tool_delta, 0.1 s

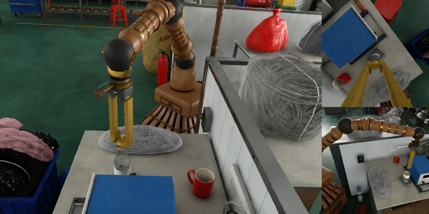R -111 585 748, 0 100 0, -87 0 50, 30. Camera 1587, 3 51 86, 100 -5 0

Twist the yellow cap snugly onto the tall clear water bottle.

R500500502500500500489
